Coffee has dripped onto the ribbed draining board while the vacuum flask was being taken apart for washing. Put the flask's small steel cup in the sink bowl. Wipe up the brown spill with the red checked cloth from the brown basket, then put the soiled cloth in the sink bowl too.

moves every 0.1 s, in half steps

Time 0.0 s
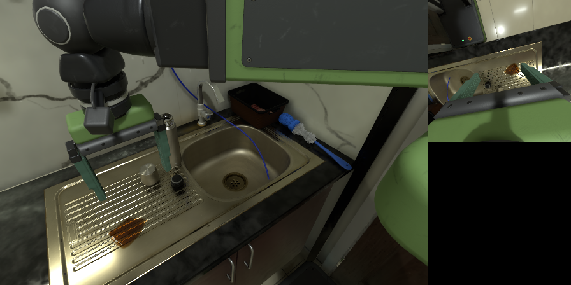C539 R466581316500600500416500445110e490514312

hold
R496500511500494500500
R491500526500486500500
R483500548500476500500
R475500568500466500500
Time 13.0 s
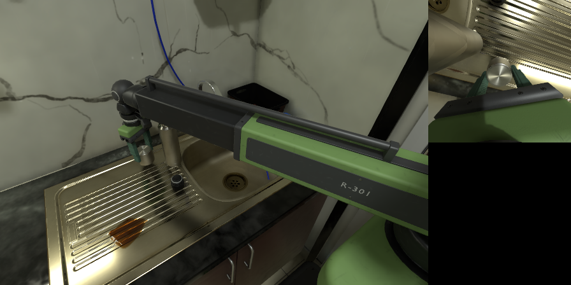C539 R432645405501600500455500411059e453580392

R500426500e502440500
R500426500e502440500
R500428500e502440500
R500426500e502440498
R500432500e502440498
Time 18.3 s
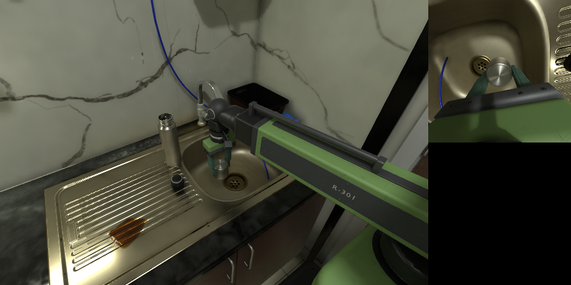C539 R505661399500600500416500445059e522594381

R500574500e502560500
R500572500e502560500
R500572500e502560500
R500572500e502560500
R500572500e502560500
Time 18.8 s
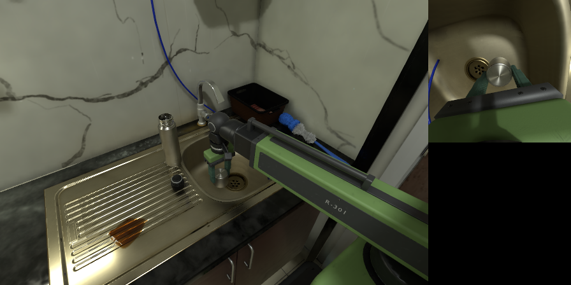C539 R505675399500600500416500445059e522606381

R500572500e502560500
R500572500e502560500
R500570500e502560500
R500562500e502560500
R500550500e502550500
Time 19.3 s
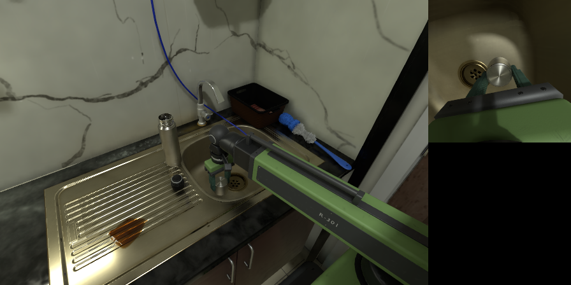C539 R505687399500600500416500445059e522619381

R500534500e502536500
hold
hold
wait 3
R500502500
R500504500
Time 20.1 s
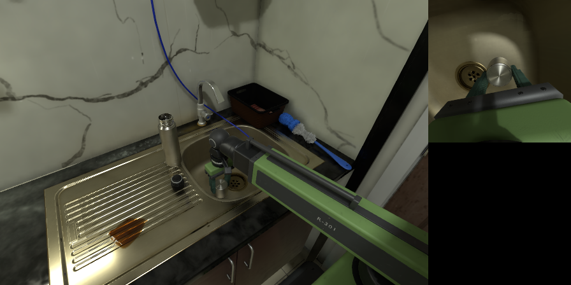C539 R505690399500600500416500445059e522623381

R500506500
R500508500
R500510500
R498512502
R500512502
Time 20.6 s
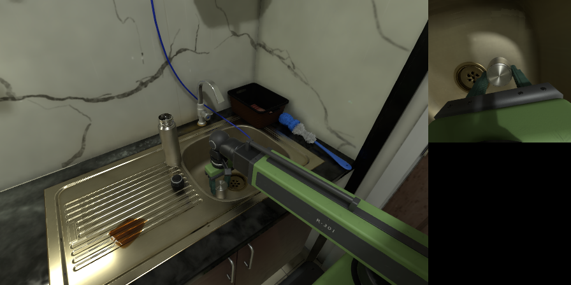C539 R505692399500600500416500445059e522625381

R500512500
R500512500
R500510500
R500498500e500498498
hold
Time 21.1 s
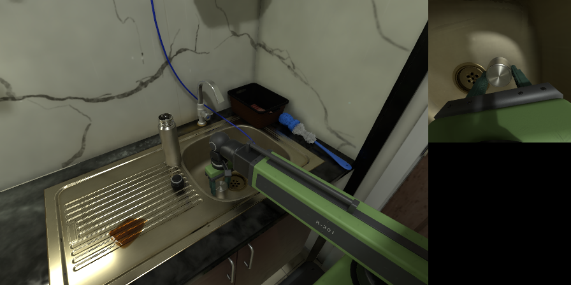C539 R505694399500600500416500446059e522627381

hold
hold
hold
R500500500500500500526
R500500500
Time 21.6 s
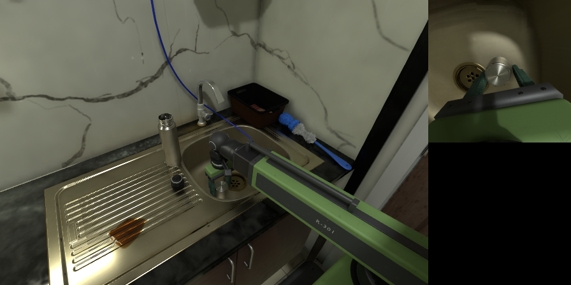C539 R505693399500600500416500445074e522626381

hold
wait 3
R500500500
R500494500
R500486500e500486500
R500474500e500474500
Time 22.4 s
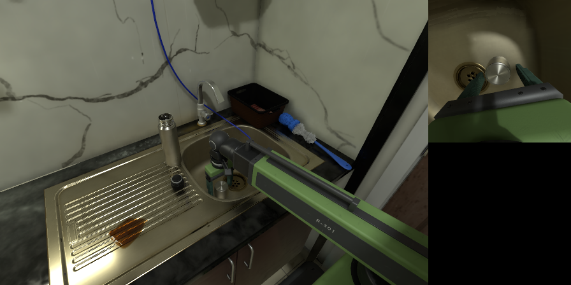C539 R505692399500600500416500445085e522625381

R500462500e500462500
R500452500e500452500
R500442500e500446500
R500432500e500442500
R500428500e500440500
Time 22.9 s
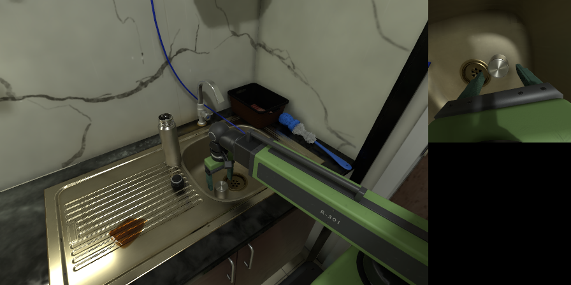C539 R505683399500600500416500445085e522616381

R500426500e500440500
R500428500e500440500
R500426500e500440500
R500426500e500440500
R500428500e500440500
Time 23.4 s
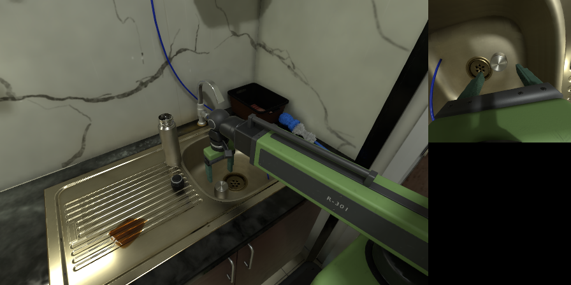C539 R505669399500600500416500445085e522604381

R500428500e500440500
R500428500e500440500
R500428500e500440500
R500428500e500440500
R500428500e500440500
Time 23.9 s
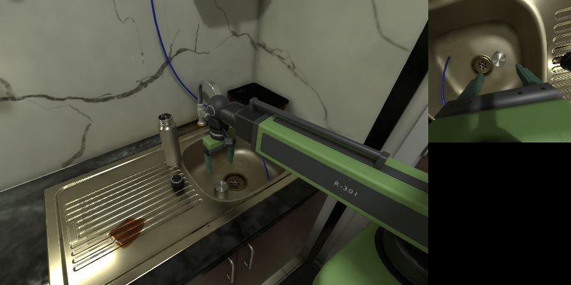C539 R505657399500600500416500445085e522591381

R500426500e500440500
R500426500e500440500
R500426500e500440500
R500428500e500440500
R498426500e500440500
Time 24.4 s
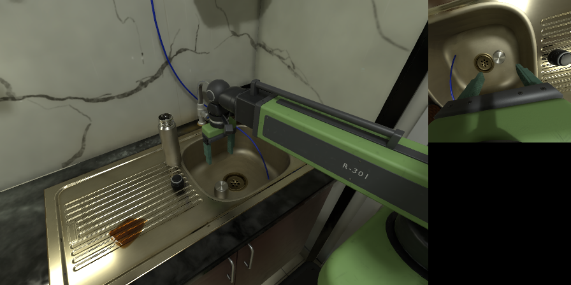C539 R505646399500600500416500445085e522579381

R498428500e500440502
R500426500e500440500
R500428500e500440500
R500428502e500440500
R500434502e500440502
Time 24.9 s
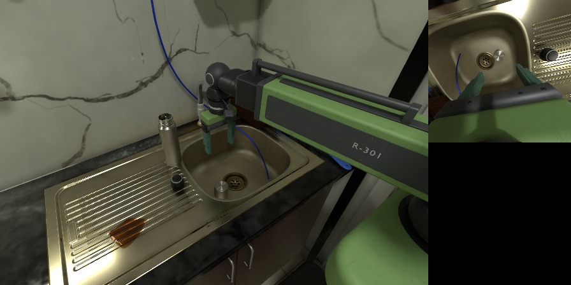C539 R505632399500600500416500445085e522566381

R500444500e500444500
R500456500e500458500
R500472500e500474500
hold
R500496500
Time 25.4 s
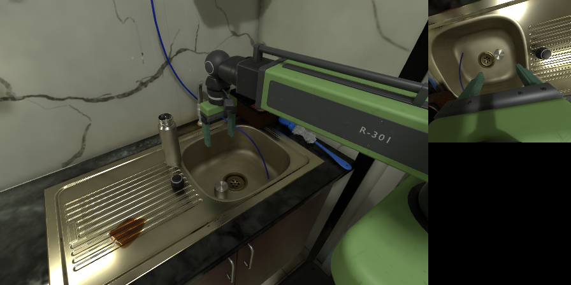C539 R505625399500600500416500445085e522558381

hold
hold
R516500517500500500471
R536500536
R559500564
R577500583
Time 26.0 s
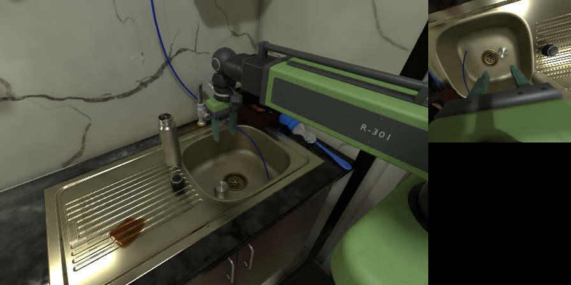C539 R509625404500600500416500445056e526558385

R585500597
R586500605
R585500610
R582500614
R576500617
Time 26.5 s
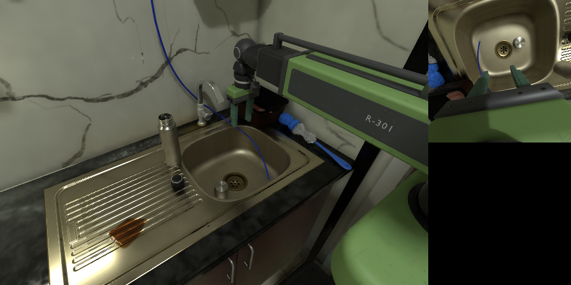C539 R526625425500600500416499445056e539558404

R572500618
R567500621
R563500624
R558500627
R554500628
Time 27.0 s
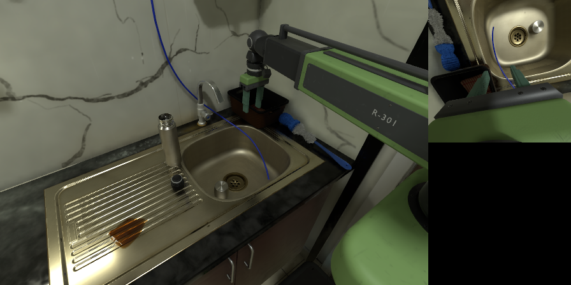C539 R541625452500600499416500445056e549558427

R548500629
R544500632
R539500633
R534500632
R526500613
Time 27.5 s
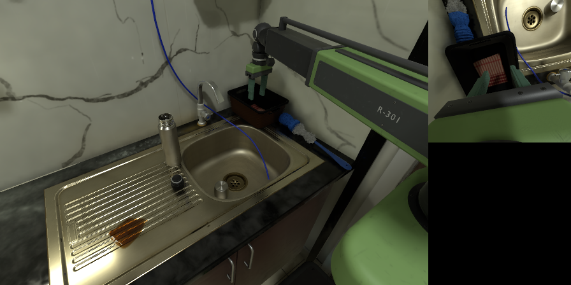C539 R549625479500600499416500445056e555558453

R520500590
R511500557
hold
hold
hold
hold
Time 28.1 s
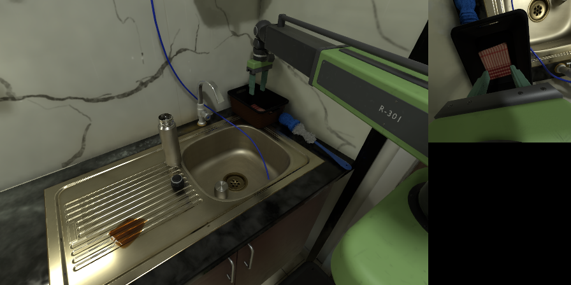C539 R551625488500600500416500445056e557558464

R505500517500490500500
R512500532500482500500
R512500532500484500500
hold
hold
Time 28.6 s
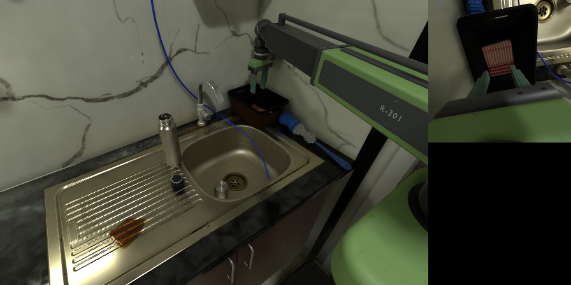C539 R552625492500600500421500439056e558558468

hold
hold
R500504500
R500514500e502516500
R500532500e502532500
R500550500e502546500
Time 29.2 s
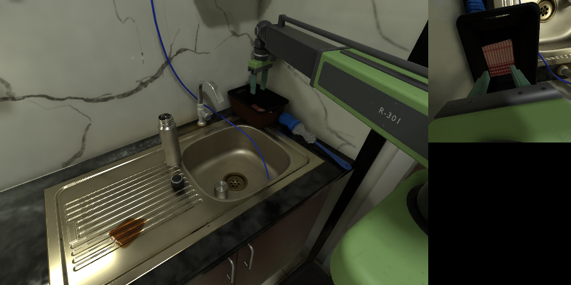C539 R552627493500600500421500439056e558560468

R500566500e502556500
R500574500e500560500
R500574500e500560500
R500574500e500560500
R500572500e500560500
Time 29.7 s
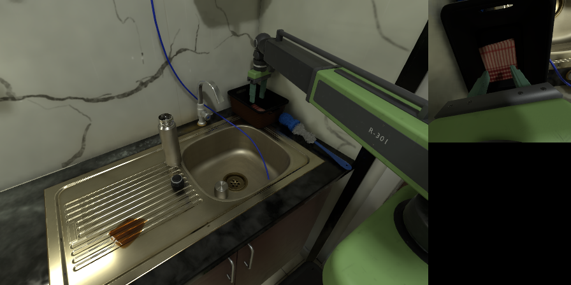C539 R552639493500600500421500439056e558572468

R500572500e500560500
R500572500e500560500
R500566500e500560500
R500552500e500552500
R500534500
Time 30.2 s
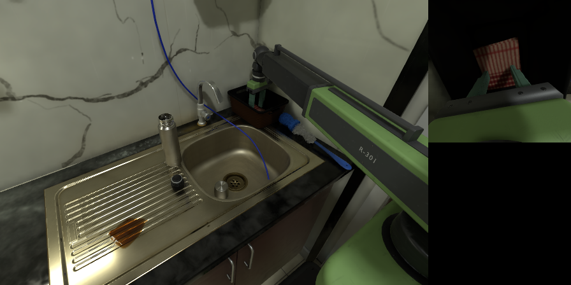C539 R552650493500600500421500439056e558584468

hold
hold
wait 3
R500502500
R500504500
R500506500
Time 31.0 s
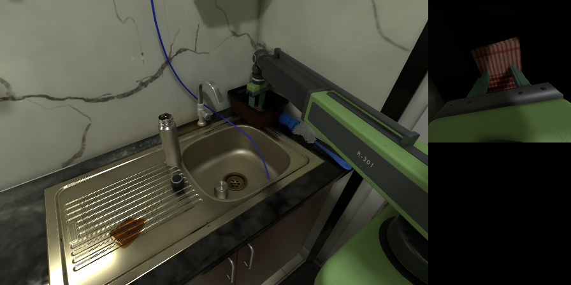C539 R552653493500600500421500439056e558586468

R500508500
R500510500
R500510500
R500508500
R500506500
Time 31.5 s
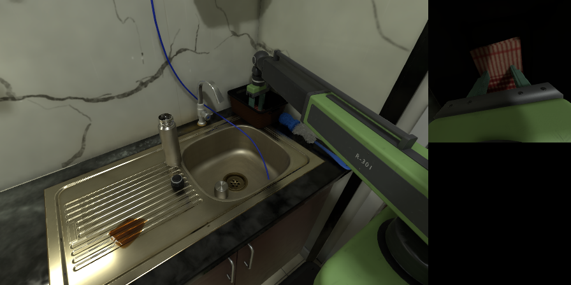C539 R552655493500600500421500439056e558588468

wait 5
R500502502
hold
hold
hold
R500502500500498500490
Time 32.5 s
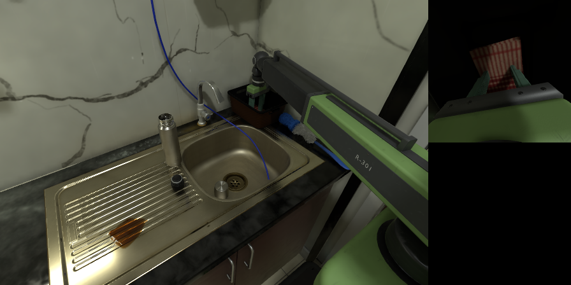C539 R552656493500600500421500439055e559589469

R500502500500498500490
R500502500500498500492
R500502502500498500490
R500502502500498500493
R500502502500498500490
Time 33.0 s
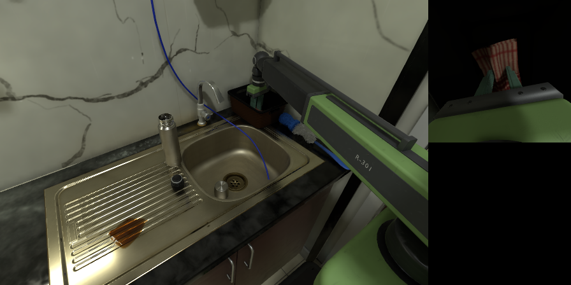C539 R552656492499600500422500437028e559589468

hold
R500502502500498500492
hold
R500502502502498498492
hold
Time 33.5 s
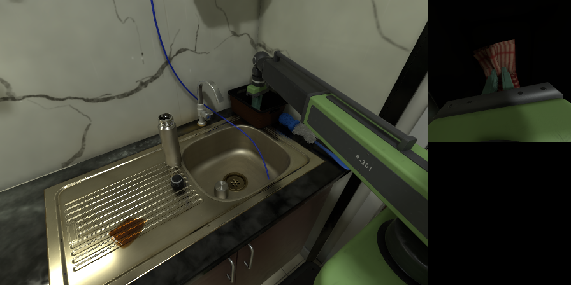C539 R552656492499600500423499437013e559589469

R500502502500500500495
R500502502500500500500
R500502502500498500495
R500502502500498500495
hold
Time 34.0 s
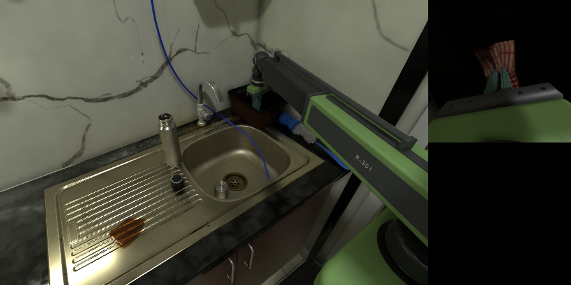C539 R552656492499600500423499436008e559589468

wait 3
R500498502
R500490502e498488500
R500476502e498474498
R500458500e498460498
R500442500e498448498
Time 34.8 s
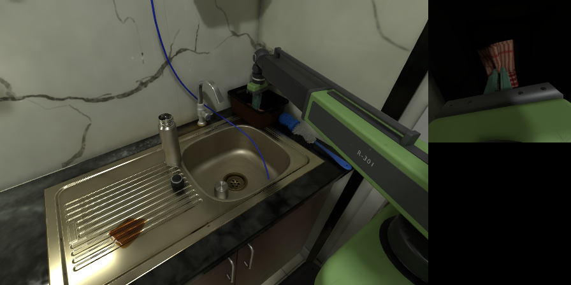C539 R552651493499600500423500436007e559586468

R500428500e498442498
R500428500e498440500
R500426500e498440500
R500428500e498440500
R500426500e498440500
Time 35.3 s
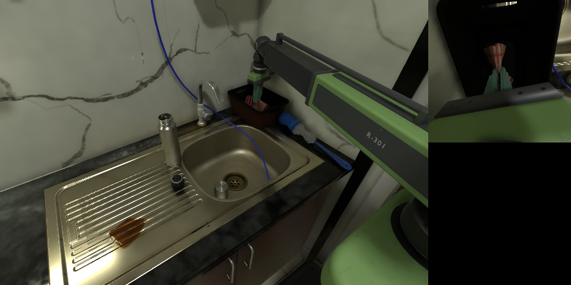C539 R552639493499600500423500436007e559573468

R500426500e498440500
R500428500e498440500
R500426500e498440500
R500426500e498440500
R500426500e498440500
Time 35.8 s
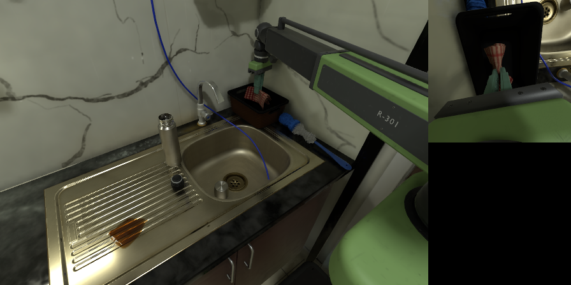C539 R552628493499600500423500436007e559561468

R500428500e498440500
R500436500e498440500
R500450500e498450500
hold
hold
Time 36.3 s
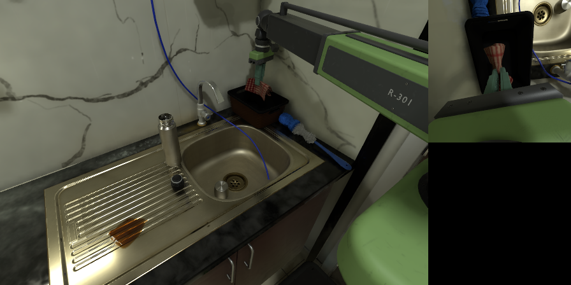C539 R552617493499600500423500436007e559550468

hold
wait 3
R499498476500500498500
R497498445
R490498408
R485500381500502500500
